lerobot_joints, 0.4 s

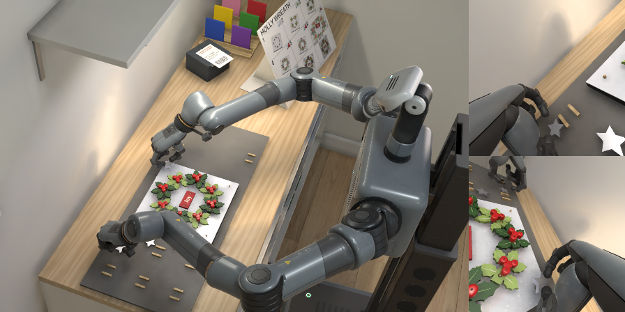R joints 59 45 -58 91 60 -57 21, 675 -68 42, -1 0 -100, 81 58 0, 5, tips 17 30 108, 25 59 109, 6 45 63, -14 43 57. L joints 69 67 -80 91 69 -40 34, 699 257 28, 0 0 -100, -97 26 0, 16, tips 17 -24 108, 26 -69 109, 6 -44 75, -13 -40 67. Torso joints 553. Base. Camera 242 1154 1486, 12 -67 -73, -96 -26 7
{"right_j1.pos": 59.2, "right_j2.pos": 44.7, "right_j3.pos": -57.6, "right_j4.pos": 90.9, "right_j5.pos": 60.4, "right_j6.pos": -57.0, "right_j7.pos": 21.2, "right_grip.pos": 5, "right_thumb_x.pos": 17.2, "right_thumb_y.pos": 30.4, "right_thumb_z.pos": 107.6, "right_index_x.pos": 25.0, "right_index_y.pos": 59.2, "right_index_z.pos": 109.2, "right_middle_x.pos": 5.6, "right_middle_y.pos": 44.9, "right_middle_z.pos": 63.4, "right_ring_x.pos": -13.6, "right_ring_y.pos": 43.0, "right_ring_z.pos": 56.6, "left_j1.pos": 68.9, "left_j2.pos": 67.0, "left_j3.pos": -80.0, "left_j4.pos": 90.5, "left_j5.pos": 69.0, "left_j6.pos": -40.3, "left_j7.pos": 34.5, "left_grip.pos": 17, "left_thumb_x.pos": 16.8, "left_thumb_y.pos": -23.6, "left_thumb_z.pos": 107.9, "left_index_x.pos": 26.0, "left_index_y.pos": -69.1, "left_index_z.pos": 108.8, "left_middle_x.pos": 5.6, "left_middle_y.pos": -43.7, "left_middle_z.pos": 74.5, "left_ring_x.pos": -13.1, "left_ring_y.pos": -40.3, "left_ring_z.pos": 66.7, "t1.pos": 553.1, "forward.pos": 0.0, "left.pos": 0.0, "turn_left.pos": 0.0}

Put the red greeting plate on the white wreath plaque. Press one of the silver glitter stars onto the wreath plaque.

{"right_j1.pos": 58.8, "right_j2.pos": 45.0, "right_j3.pos": -57.5, "right_j4.pos": 91.4, "right_j5.pos": 59.7, "right_j6.pos": -56.6, "right_j7.pos": 21.5, "right_grip.pos": 0, "right_thumb_x.pos": 18.2, "right_thumb_y.pos": 33.4, "right_thumb_z.pos": 106.6, "right_index_x.pos": 25.0, "right_index_y.pos": 55.7, "right_index_z.pos": 107.7, "right_middle_x.pos": 5.6, "right_middle_y.pos": 43.9, "right_middle_z.pos": 66.6, "right_ring_x.pos": -13.6, "right_ring_y.pos": 41.9, "right_ring_z.pos": 59.1, "left_j1.pos": 68.6, "left_j2.pos": 66.9, "left_j3.pos": -79.9, "left_j4.pos": 90.6, "left_j5.pos": 68.7, "left_j6.pos": -40.2, "left_j7.pos": 35.1, "left_grip.pos": 17, "left_thumb_x.pos": 16.9, "left_thumb_y.pos": -23.8, "left_thumb_z.pos": 107.8, "left_index_x.pos": 25.8, "left_index_y.pos": -69.1, "left_index_z.pos": 108.7, "left_middle_x.pos": 5.6, "left_middle_y.pos": -43.7, "left_middle_z.pos": 74.6, "left_ring_x.pos": -13.1, "left_ring_y.pos": -40.3, "left_ring_z.pos": 66.8, "t1.pos": 553.1, "forward.pos": 0.1, "left.pos": 0.0, "turn_left.pos": 0.0}
